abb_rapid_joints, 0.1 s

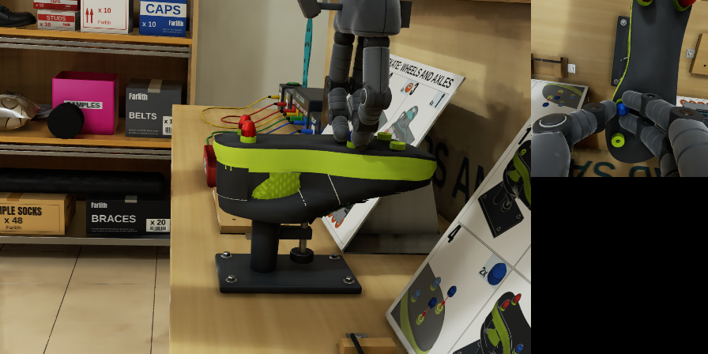R joints 145 29 -121 101 -82 45 58, 698 -174 209, 0 0 -100, -6 100 0, 4, tips 0 -15 177, 15 12 177, -15 11 178. Torso joints 325. Base. Camera 473 -968 359, 14 96 -26, 99 -13 7
MoveAbsJ [145.4,28.8,-121.5,101.2,-82.0,45.1,58.5], vmax, fine, tool0;
g_MoveTo 3.7;
Set_thumb [0.0,-14.8,176.9];
Set_index [15.2,12.2,177.3];
Set_middle [-15.2,10.7,177.8];
Set_torso [325.3];
Set_base [0.0,0.0,0.0];

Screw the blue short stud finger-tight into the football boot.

MoveAbsJ [145.7,28.8,-121.7,101.6,-81.7,45.5,81.8], vmax, fine, tool0;
g_MoveTo 0.0;
Set_thumb [0.0,-7.1,173.5];
Set_index [15.2,8.3,175.8];
Set_middle [-15.2,6.3,176.2];
Set_base [0.0,0.1,0.0];
